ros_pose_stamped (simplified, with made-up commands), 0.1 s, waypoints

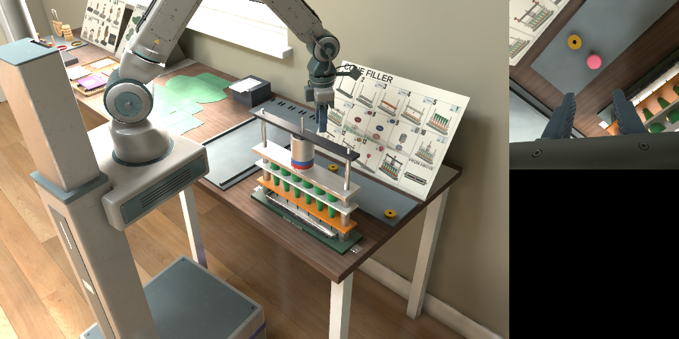R 443 -303 203, 0 0 -100, -71 -70 0, 42. Base. Camera -470 -913 832, 59 57 -58, 66 -75 -7
pose: {position: {x: 0.4433, y: -0.3031, z: 0.2033}, orientation: {x: 0.922, y: -0.387, z: -0.001, w: 0.000}}
gripper: {position: 0.0417}
base: {forward: 0.0000, left: 0.0000, turn_left: 0.000}

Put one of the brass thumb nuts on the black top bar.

pose: {position: {x: 0.4579, y: -0.3042, z: 0.1819}, orientation: {x: 0.932, y: -0.363, z: -0.001, w: -0.001}}
base: {forward: 0.0000, left: -0.0001, turn_left: 0.000}
